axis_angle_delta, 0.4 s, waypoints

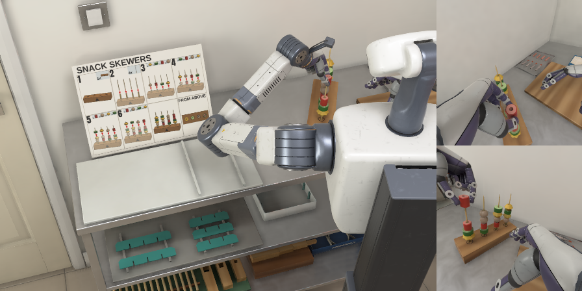R 535 -93 153, -3 48 -88, 94 32 14, 96, tips 15 -12 123, 21 106 124, 4 106 125, -13 107 122, -28 104 102. L 551 74 217, -9 -49 -86, -98 19 0, 10, tips 15 -29 124, 15 -64 126, 7 -45 64, -10 -41 58, -21 -41 52. Base. Camera -840 372 1261, 72 3 -69, 2 -100 -1

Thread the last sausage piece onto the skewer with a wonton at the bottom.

right position: 0.0 0.0 0.0
left position: 0.0 0.0 -1.0; gripper: 0.0; thumb: 0.1 -0.7 -0.2; index: 0.1 0.7 -0.2; middle: 0.0 0.0 0.0; ring: 0.0 0.0 0.1; little: 0.0 0.0 0.0
base: 0.0 0.0 0.0
